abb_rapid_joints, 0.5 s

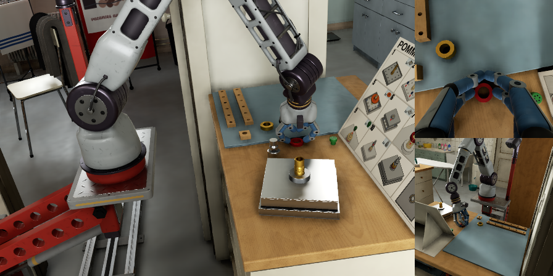R joints 9 33 117 47 40 -39, 789 41 26, 8 46 -88, 99 -17 0, 0, tips 19 -5 146, 18 8 146, -18 23 146, -18 -25 146. Torso joints 403. Base. Camera 519 -952 600, 2 87 -48, 99 -8 -11
MoveAbsJ [8.8,33.5,116.6,47.1,39.5,-38.7], vmax, fine, tool0;
g_MoveTo 0.0;
Set_thumb [18.8,-4.9,146.1];
Set_index [18.4,7.7,146.1];
Set_middle [-18.4,23.5,146.5];
Set_ring [-18.4,-25.2,146.1];
Set_torso [402.9];
Set_base [0.0,0.0,0.0];

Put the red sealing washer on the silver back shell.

MoveAbsJ [15.4,29.2,110.6,32.5,55.3,-42.2], vmax, fine, tool0;
Set_thumb [18.9,-2.2,144.8];
Set_index [18.4,3.3,144.1];
Set_middle [-18.4,19.0,145.1];
Set_ring [-18.4,-20.8,145.2];
Set_base [0.1,0.1,0.0];
